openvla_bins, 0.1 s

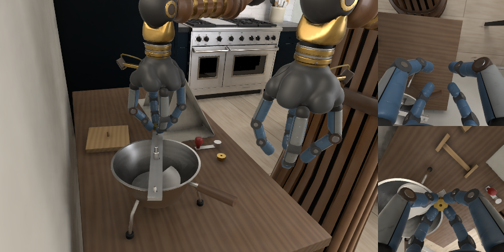R -81 -5 719, -5 88 46, 95 -10 31, 21, tips 0 -21 177, 20 0 176, 0 20 176, -20 0 176. L 200 50 553, -5 88 47, 95 19 -25, 49, tips 0 35 179, 34 0 179, 0 -34 179, -34 0 179. Camera 508, 6 -88 -47

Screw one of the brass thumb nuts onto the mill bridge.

128 128 128 128 128 128 7 128 128 128 128 128 128 128 128 128 128 128 128 128 128 128 128 128 128 65 128 128 128 128 128 128 128 128 128 128 128 128
